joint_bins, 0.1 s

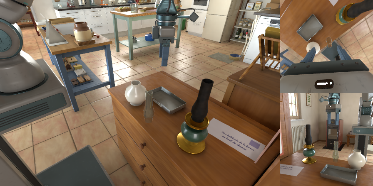R joints 6 34 -33 100 23 53 -8, 507 -256 315, 0 1 -100, -64 -77 0, 75. Torso joints 591. Camera 95 -625 533, 51 64 -57, 77 -63 -1

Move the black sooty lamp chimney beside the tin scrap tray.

134 131 128 121 128 133 125 174 128
